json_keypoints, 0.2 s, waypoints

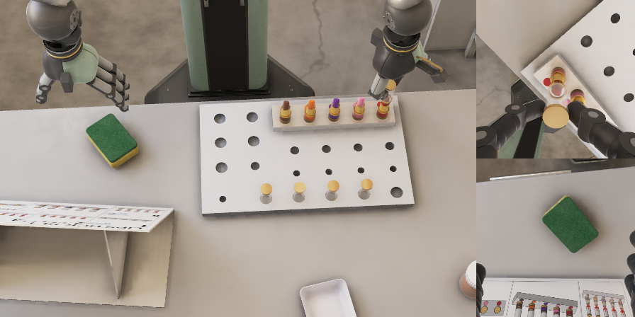R 450 -250 1077, 0 0 -100, 0 100 0, 126, tips 0 -75 145, 23 74 147, 0 74 147, -23 74 147. L 426 310 1037, -4 4 -100, 72 -69 -5, 17, tips 0 19 145, 23 -85 142, 0 -16 146, -23 -88 140. Base. Camera 1197 31 2255, -46 0 -89, 3 100 -2
{"right": {"points": [450.3, -250.1, 1196.5, 450.3, -323.2, 1076.5, 450.2, -177.1, 1076.5], "thumb": [0.0, -75.3, 145.1], "index": [23.0, 73.6, 146.7], "middle": [0.0, 73.6, 146.7], "ring": [-23.0, 73.6, 146.7]}, "left": {"points": [431.0, 305.7, 1157.0, 439.9, 297.4, 1036.2, 413.0, 323.2, 1038.2], "thumb": [0.0, 18.9, 144.6], "index": [23.0, -85.2, 141.5], "middle": [0.0, -16.1, 146.1], "ring": [-23.0, -88.2, 140.5]}, "base": [0.0, 0.0, 0.000]}

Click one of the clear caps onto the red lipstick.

{"right": {"points": [450.1, -250.5, 1196.5, 450.2, -323.5, 1076.4, 450.0, -177.4, 1076.5]}, "left": {"points": [429.5, 305.6, 1143.1, 433.2, 302.4, 1022.7, 417.1, 318.2, 1023.9], "thumb": [0.0, 15.2, 143.7], "index": [23.0, -84.9, 141.7], "middle": [0.0, -9.8, 144.6], "ring": [-23.0, -92.5, 137.2]}, "base": [0.1, -0.1, -0.001]}
